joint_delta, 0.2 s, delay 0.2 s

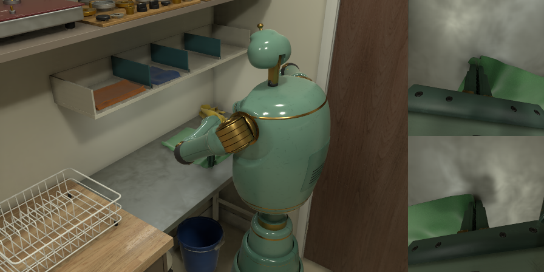R joints 88 61 -121 112 86 -66 -14, 379 -314 873, 5 0 -100, -100 -2 -5, 3. L joints 58 -3 -82 78 88 -111 33, 383 -79 876, 0 0 -100, 99 16 0, 3. Torso joints 398. Base. Camera -601 1238 1919, 54 -69 -48, -79 -61 -1

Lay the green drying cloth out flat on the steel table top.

R510507500513510486504502 L505507500518511489507502 B500500500
